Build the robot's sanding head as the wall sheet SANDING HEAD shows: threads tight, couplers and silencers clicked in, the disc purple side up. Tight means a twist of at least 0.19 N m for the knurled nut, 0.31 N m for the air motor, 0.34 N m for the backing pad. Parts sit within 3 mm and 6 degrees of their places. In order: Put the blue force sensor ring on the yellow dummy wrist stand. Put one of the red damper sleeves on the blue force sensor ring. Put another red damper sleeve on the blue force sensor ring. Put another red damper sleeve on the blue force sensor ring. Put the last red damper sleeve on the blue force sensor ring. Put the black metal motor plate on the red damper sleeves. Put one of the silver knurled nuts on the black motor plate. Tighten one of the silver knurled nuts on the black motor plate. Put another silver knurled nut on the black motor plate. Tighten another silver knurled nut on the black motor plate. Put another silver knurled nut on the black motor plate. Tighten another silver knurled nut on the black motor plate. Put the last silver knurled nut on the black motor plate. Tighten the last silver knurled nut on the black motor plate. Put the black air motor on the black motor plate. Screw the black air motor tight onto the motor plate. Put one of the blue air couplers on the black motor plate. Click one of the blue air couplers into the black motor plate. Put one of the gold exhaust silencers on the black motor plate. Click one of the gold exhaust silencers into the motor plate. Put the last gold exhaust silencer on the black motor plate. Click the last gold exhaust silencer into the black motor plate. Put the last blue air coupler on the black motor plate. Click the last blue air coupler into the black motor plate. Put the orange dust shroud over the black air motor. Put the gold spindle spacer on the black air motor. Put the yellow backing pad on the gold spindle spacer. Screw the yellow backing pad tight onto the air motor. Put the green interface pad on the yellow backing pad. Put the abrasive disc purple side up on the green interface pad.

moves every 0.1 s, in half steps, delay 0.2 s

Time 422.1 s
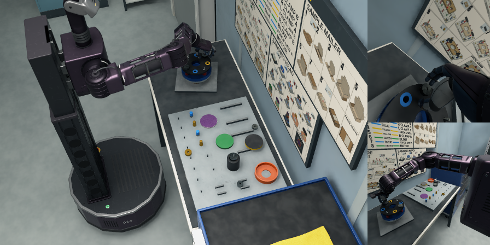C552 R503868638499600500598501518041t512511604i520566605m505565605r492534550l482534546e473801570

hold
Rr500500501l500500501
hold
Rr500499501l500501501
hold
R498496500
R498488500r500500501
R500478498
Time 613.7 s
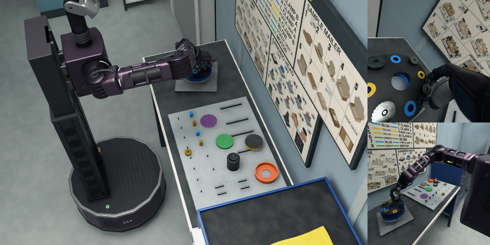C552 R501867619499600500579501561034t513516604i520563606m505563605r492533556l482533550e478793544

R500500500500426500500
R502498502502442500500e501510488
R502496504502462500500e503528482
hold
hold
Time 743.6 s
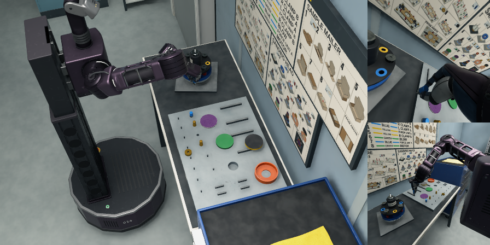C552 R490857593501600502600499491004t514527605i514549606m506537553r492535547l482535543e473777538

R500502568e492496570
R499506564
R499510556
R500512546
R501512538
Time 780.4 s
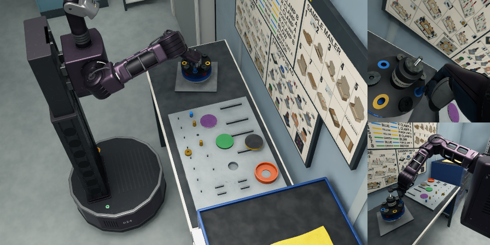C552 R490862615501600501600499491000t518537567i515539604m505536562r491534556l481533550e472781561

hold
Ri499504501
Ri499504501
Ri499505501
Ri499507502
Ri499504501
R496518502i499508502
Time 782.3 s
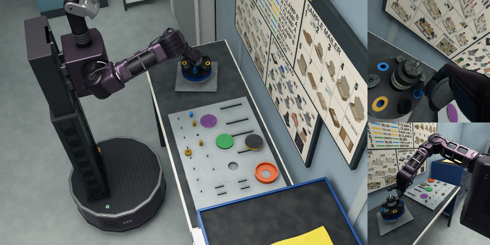C552 R491861616500600500600500491000t518537567i515540604m505536562r491534556l481533550e472780561

Rt499498515i498515503
Rt497484532i498532503
Rt496464533i499541499l501500500
Rt496457519i500533496
Rt498469505
Rt499485499
Rt500494499
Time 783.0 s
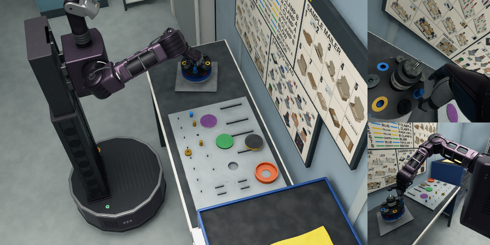C552 R491861616500600500600500491041t514506605i513582606m505536562r491534556l482533550e472780561

Ri500501500
hold
hold
R498500502t500502501i500497501
Rt500505502i500495502r500500499l501500499
R498504502t500518504i500482504m500500498r500500497l501500498
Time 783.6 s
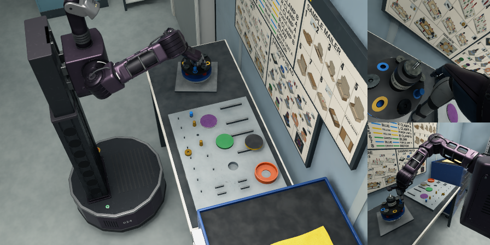C552 R491861616500600500600500491060t513490603i513589604m505536562r491534556l482533550e472780561

R498506502t500509501i500492501m500501500r501500500l501500500
R498510502t500509499i500492499m500500501r500500501l500500501
R498510502m500500501r500500501l500500501
R498510500t500505499
R498510500t500509499i500493499
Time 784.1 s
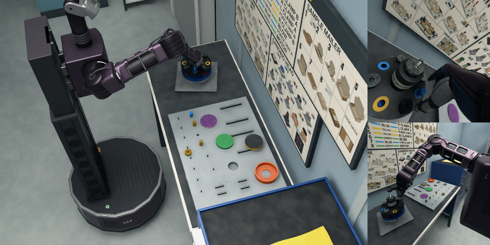C552 R491862616500600500600500491038t513505605i513573607m505537562r492534556l482533550e472781561

R498510500t500511500i500488500
R498508500t500511500i500488500
R498506502t500505500i501494500
R498504502t501517496i502483496m500500498r500500498l500500498
R498504502t500503500i500497500m501500500r500499500l500501500
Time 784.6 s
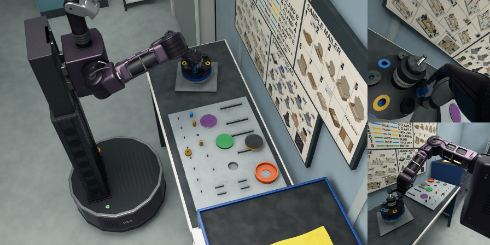C552 R491865616500600500600500491018t513518605i513561605m505537562r492534556l482533550e472783562

Rt500509498i500490498m500500499r500500499l500500499
Rt499495502i499506502m500500501r500500501l500500501
R498500500t499496501i499505501
Rt499495501
hold
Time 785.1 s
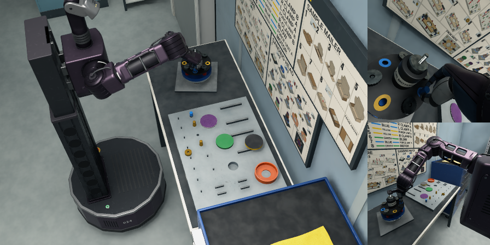C552 R491865616500600500600500491011t513523604i513556605m505536562r492534555l482533550e472783562

Rt500499500
Rt500506500i500495500
hold
Ri500494500
Rt500505500i501494500
Rt500499500i501494500
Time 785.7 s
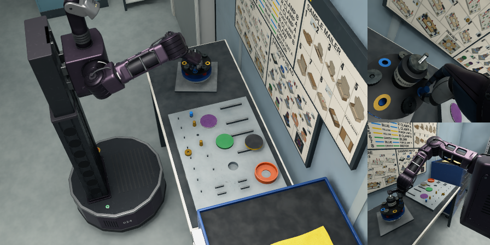C552 R491866616500600500600500491006t513526605i513553606m505537562r492534556l482533550e472783562

Rt500501499i500498499
Rt500505498i500496498m500500499r500500499l501500499
Rm500500498r500500498l501500498
Rt501506499i501496499m500500497
Rt501505499r500500498l500500498
Rm500500498
Rr500501498l500501499
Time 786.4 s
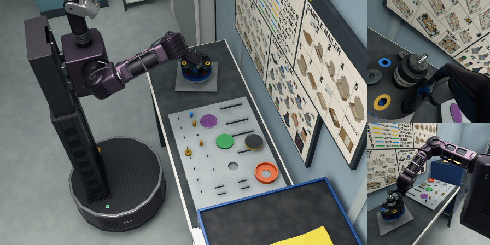C552 R491866616500600500600500491004t512527604i513551605m505537560r492533554l482533548e472783562

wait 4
R498496500
hold
hold
R498496502
hold
hold
hold
Rt500502500i500498500
Rt501500500i500501500
Rt500498500i500502500
Rt500496500i500504500
Rt500492500i500508500m500500501r500500501l500500501
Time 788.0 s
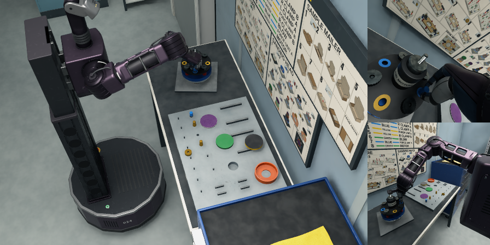C552 R491865616500600500600500491006t513526605i513552606m505537559r492534552l482534547e472783562

Rt500495500i499507500m500500502r500500502
Rt500497500l500500501
Rm500500502r500500502l500500501
Rl500500501
Rm500500502
Rr500500501
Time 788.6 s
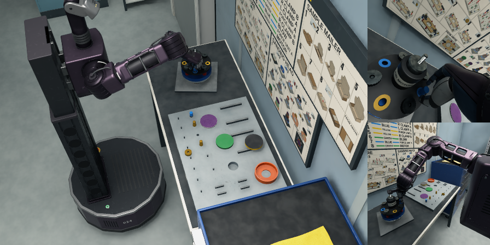C552 R491865616500600500600500491017t512519605i513560606m506537562r492534555l482534549e472783562

hold
Rl500499501
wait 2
R498488498
R498476494e495478492
R499464484500498500500e494466477
R499460468500494500500
R501470440500488500500
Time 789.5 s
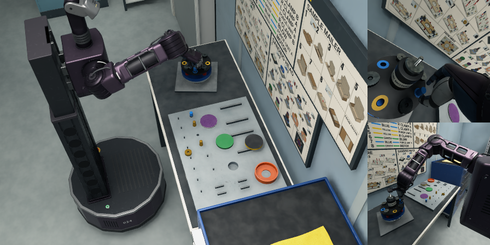C552 R491862615500600500600500491017t512519605i513560606m506537562r492534555l482533550e472781561

R501488414500482500500
R500498400500480500500
R500502398500480500500
R500504398500480500500e497518369
R500506398498480500500e490546353
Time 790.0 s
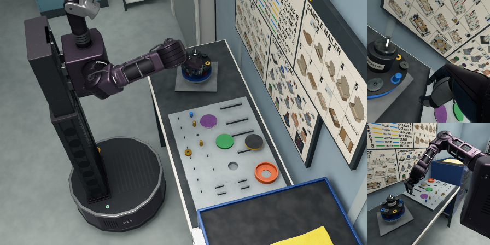C552 R491857593500600501600500506017t512519605i513560606m506537562r492534555l482533550e472774536

R502510400498480500500e478568346
R502512400500482500500e462576348
R502514400500484500500e443578357
R504516402500484500500t500499500e427578368
R504516402498482500500e413572381
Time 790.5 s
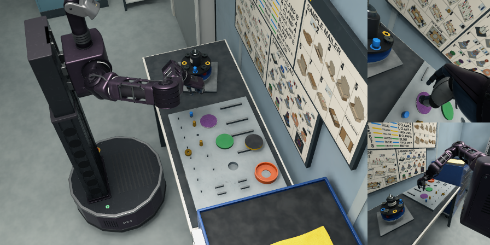C552 R492860567500600500597500523017t512519605i513560606m506537562r492534555l482533550e464790499

R504514400498482500500
R504514400500484500500
R504516400500484500500
R504520404500484500500
R503528412500484500500
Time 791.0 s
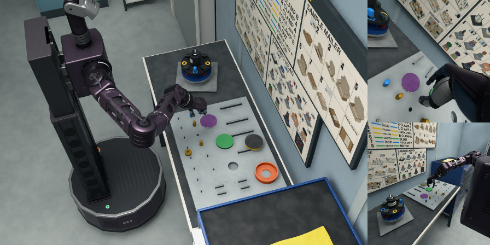C552 R493864542500600500593500537018t512518605i513560606m506537562r492534555l482533550e441803475

R503544436
R501558460498496500500
R502558480
R499548488
R499532492
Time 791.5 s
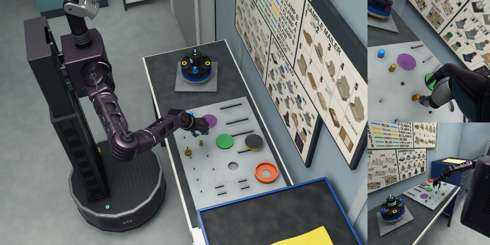C552 R494876527499600500590500544018t512518605i513560606m506537562r492534555l482533550e431808470

R498520496
R500510500
hold
hold
hold
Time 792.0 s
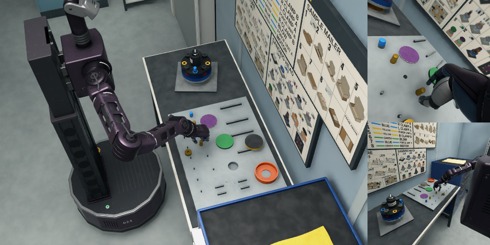C552 R494881525500600500590500544018t512518605i513560606m506537562r492534555l482533550e432808470

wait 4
R502500502
R502502504
R502504504
R502506504t500501500
R504508504
R502510502i500499500
R502512502t500501500
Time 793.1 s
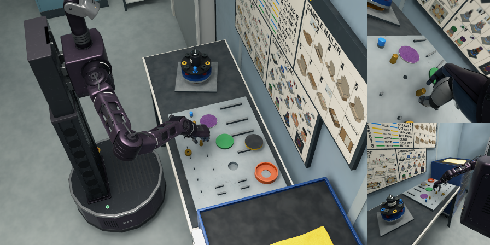C552 R494882526499600500590501544017t512518605i513560606m506537562r492534555l482533550e433808471

R500510502t500501500i500498500
R500508502t500501500
hold
R500502502
hold
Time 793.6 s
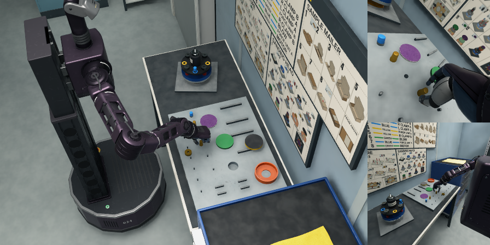C552 R495884526499600500590501544015t513520605i513559606m506537562r492534555l482533550e434809471

hold
R498500502
R498502502
hold
R500500502
hold
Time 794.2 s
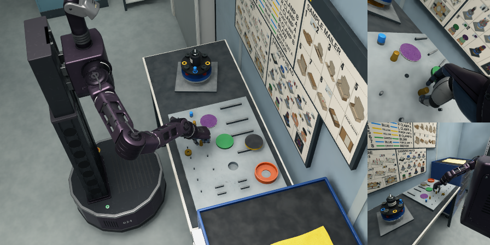C552 R495885526500600500590500544015t513520605i513558606m506537562r492534555l482533550e435809471

hold
R498500500
hold
R498500500
Rt500505500i500493500
hold
Rt500505500i501493500
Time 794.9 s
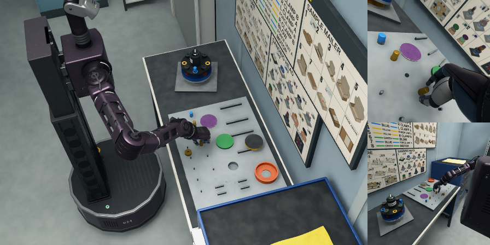C552 R495885526500600500590500544013t513521605i513557606m506537562r492534555l482533550e434809471

Rt500505500i501493500
Rt500505500i501493500
Rt500502500i500496499
Rt500505498i501493497m500500499l501500500
Rt501509497i502490496m500500497r500500497l501500498
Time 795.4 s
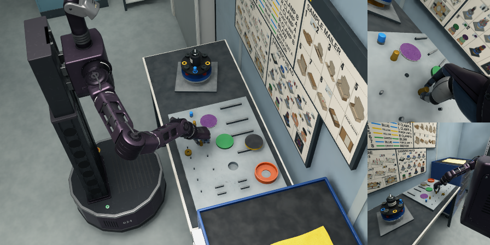C552 R495885526500600500590500544004t513526605i513549607m506537563r492534555l482533550e434809471

Ri502492497
Rt501510497i501491497m500500497
Rt501509498m500500497r500500498l500500498
Rr500500498
Rm500500497r500500498l500500498
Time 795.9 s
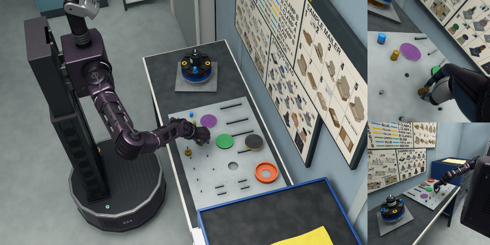C552 R495885525500600500590500544003t513526604i513548606m506537559r492534553l482533548e434809471

hold
R500498502m500500498r500501498l500501498
R500496502
R500494502
R500492502
R500490502
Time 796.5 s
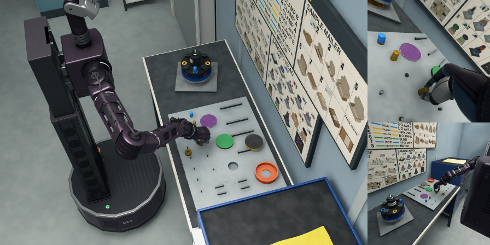C552 R495885526499600500590501544004t513526605i513548606m506537555r492535549l482534544e434809471

R500488502
R498486502
R498486502
R498488502
R500490502
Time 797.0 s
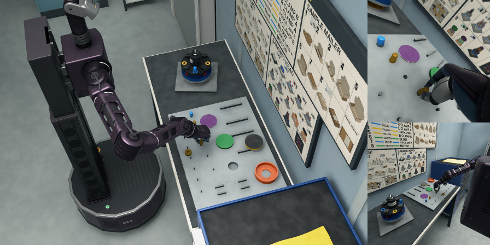C552 R495882526500600500590500544004t513526605i513548606m506537555r492535549l482534544e433808471

R500490502
R500492502
R498494502
hold
R500498502
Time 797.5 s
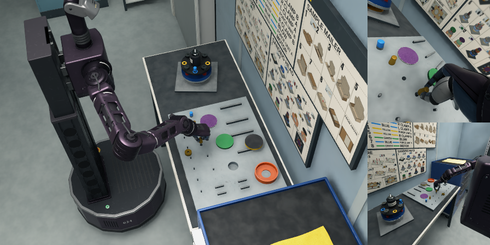C552 R495880526500600500590500544004t513526605i513548606m506537555r492535549l482534544e432808470

hold
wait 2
R500494504
R500486506
R499472512
R501460518
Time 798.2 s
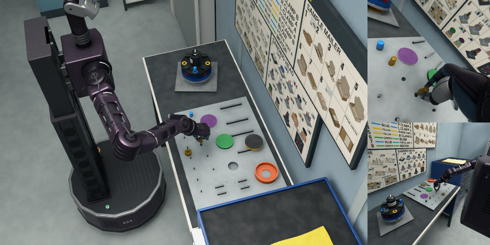C552 R495879526500600500590500544004t513526605i513548606m506537555r492535549l482534544e432808470

R502452524
R504450530
R507458543500496500500
R508468553500490500500
R511478561500486500500
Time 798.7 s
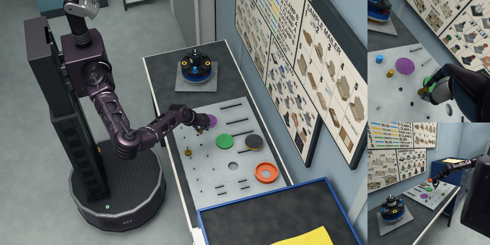C552 R496867532500600500589500545004t513526605i513548606m506537555r492535549l482534544e434806471

R511482565500486500500
R511484565500488500500
R511486565500488500500
R511486565500488500500
R511486565500486500500
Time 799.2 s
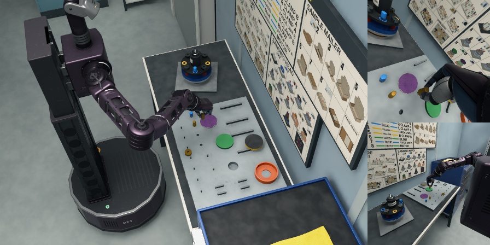C552 R499863548500600500584501555004t513526605i513548606m506537555r492535549l482534544e447802479

R511486565500486498500
R511486565502488498500
R511484565502488500500
R511486563500488500500
R511484563500486500500
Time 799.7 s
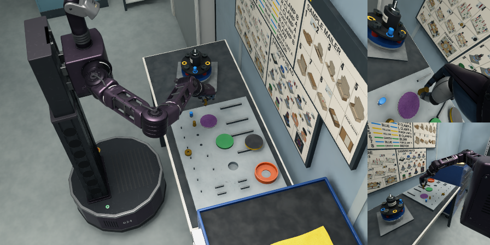C552 R502859564500600500577500564004t513526605i513548606m506537555r492535549l482534544e458799489

R511484565500486500500
R509484565500488500500
R509486565500488498500
R509488567500486498500
R507492567500484500500
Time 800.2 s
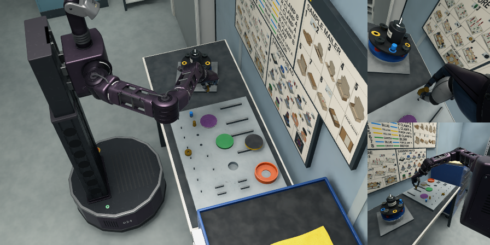C552 R505856581500600500569501572004t513526605i513548606m506537555r492535549l482534544e467796502

R505496567500484500500
R505500567500484498500
R505500567502482498500
R504498569502482500500
R503498566500482500500
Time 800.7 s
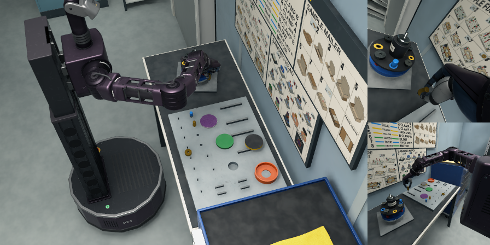C552 R507855596500600499559501580004t513526605i513548606m506537555r492535549l482534544e473796513

R503500566500484498500
R505500567500484498500
R503500566500484500500
R499502564500484500500
R495508560500486498500
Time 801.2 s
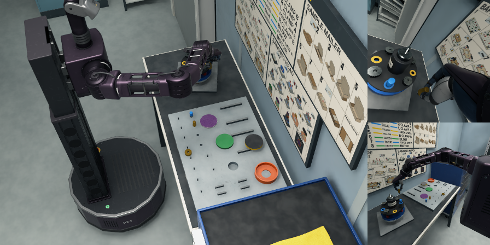C552 R509855614500600499545501589004t513526605i513548606m506537555r492535549l482534544e478798531

R492514553
R488518543
R487518533
R488514525
R491510517
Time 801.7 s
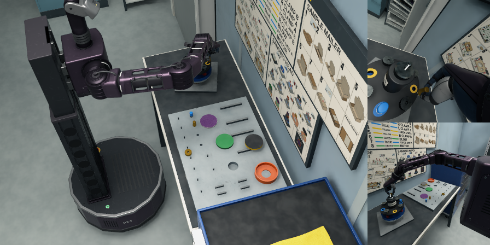C552 R507859627500600499539501592004t513526605i513548606m506537555r492535549l482534544e479801543

R493506509t501510497i501492498m500501499r499501499l500501500
R496502506
hold
hold
hold
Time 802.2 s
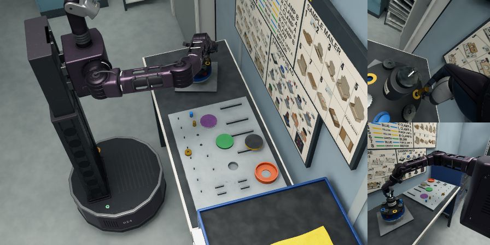C552 R506860629500600499540500592004t513527604i513549606m506538554r491536548l482535544e478802545

hold
hold
R496500500
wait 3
R498498502502500500500
R498500502i502490497
R498502500504500500500
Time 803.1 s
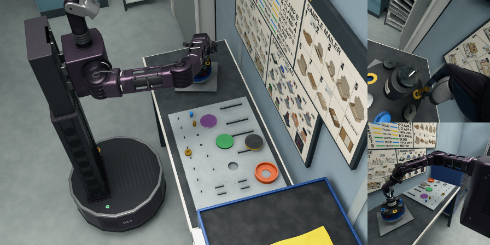C552 R506861629500600500539500592004t513527604i513549606m506538554r491536548l482535544e478802545

R498504500504500500500
R498504500504500500500
R498504500
R498502500502500500500
R498502502
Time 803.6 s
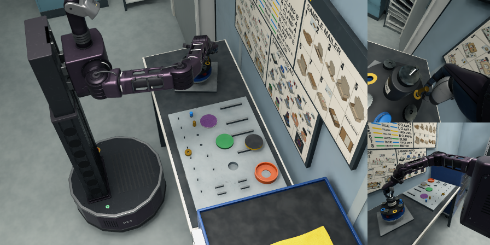C552 R506862629500600503539497592004t513527604i514549606m506538554r491536548l482535544e479804544

hold
R498500502
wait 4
R500500502
hold
hold
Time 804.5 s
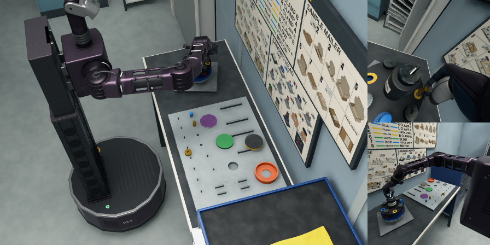C552 R506862629500600503539497592004t513527604i514549606m506538554r491536548l482535544e479804543

hold
R498500500
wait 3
R498500502
hold
R498502504
R498504504
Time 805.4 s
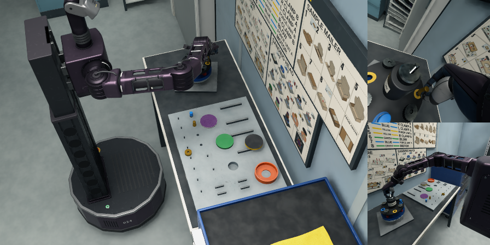C552 R507863629500600503539497592004t513527604i514549606m506538554r491536548l482535544e479804544

R498504502
R498504502
R498504502
Re500496504
R498502500
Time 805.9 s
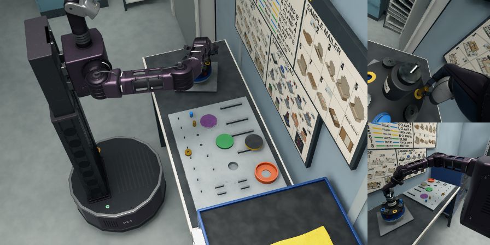C552 R507864629500600503539497592001t513529604i514547606m506538554r491536548l482535544e479805544

hold
hold
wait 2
R498500502
R498502502
R498504502t502508498i501491497
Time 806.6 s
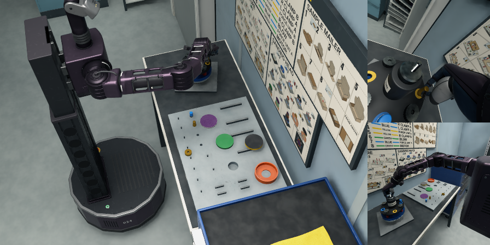C552 R507864629500600503539497592001t513529604i514547606m506538554r491536548l482535544e479805544

R498504502
R498504502
R498504502
R498504502
R498504502
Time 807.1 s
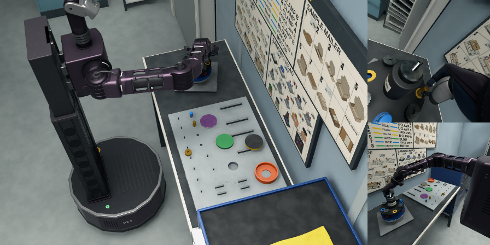C552 R507865629500600503539497592002t513528604i514547606m506538554r491536548l482535544e479805544

hold
R498502502
hold
hold
Rt500504499i500497499
Rt500501500i500500501
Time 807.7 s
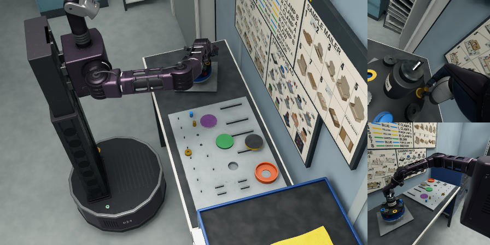C552 R507865629500600503539497592003t513527605i514546606m506538554r491536548l482535544e479805544

Rt500498500i500502500
Rt500496500i500504500
R498502502t500491500i499512499m500499502r500499502l500499501
Rt500492499i499511499m500500502r500499504l500499503
Rt500498500i499507500m500498504r500498505l500499504
Rt500502500m500499504r500499504l500499504
Rm500500502r501499503
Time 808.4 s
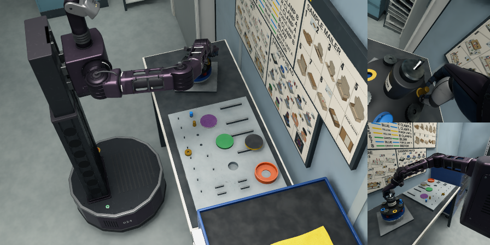C552 R507866629500600503539497592015t513519605i513556605m506537556r491535550l482534545e479806544

Ri500499500m500500502
Rl500500501
Rm500500502r500500501
Rm500500502
hold
R498496500m499500502
R498494500
R498490502
